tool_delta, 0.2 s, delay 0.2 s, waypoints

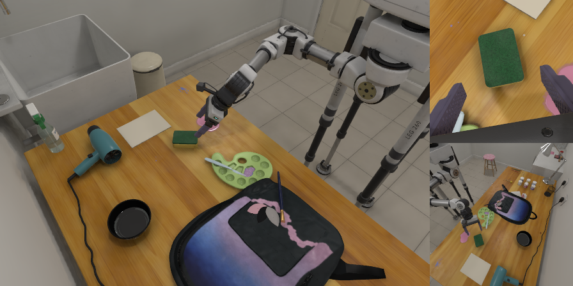R -57 747 726, -58 82 1, 3 1 100, 90. Camera 846, 0 76 65, 100 0 0

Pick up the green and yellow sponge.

R502500523500500501500
